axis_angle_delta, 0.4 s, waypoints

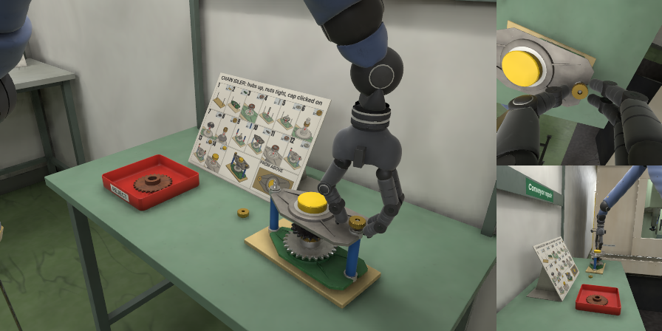R 156 -869 157, 0 0 -100, -41 -91 0, 32, tips 0 -28 176, 15 27 178, -15 27 178. Base. Camera -477 -731 562, 90 8 -44, 9 -100 0

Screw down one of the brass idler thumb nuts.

position: 0.2 0.1 -0.1; rotation: 0.01 0.01 -1.00 11.4; gripper: 0.5; thumb: 0.0 0.6 -0.1; index: 0.0 -0.6 -0.1; middle: 0.0 -0.6 -0.1
base: 0.0 0.0 0.0
